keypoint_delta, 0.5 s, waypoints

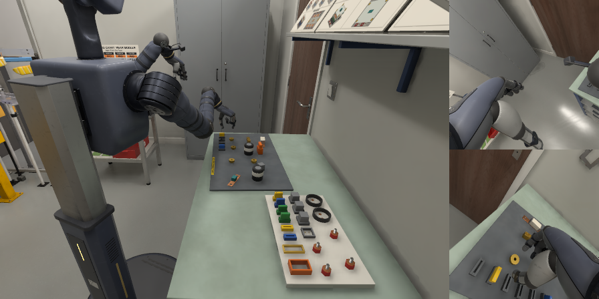R 20 481 1237, 1 100 0, 100 -1 1, 26, tips 15 18 125, 15 75 126, 7 43 74, -10 40 66, -22 39 59. L -245 233 1295, 0 100 0, -39 0 -92, 96, tips 15 12 123, 21 -106 124, 4 -106 125, -13 -107 122, -28 -104 102. Base. Camera 572, 0 45 89, 100 0 0

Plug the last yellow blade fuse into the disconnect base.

R467525521499499501499499501t500500500i500500500m500500500r500500500l500500499 L500500500 B500500500
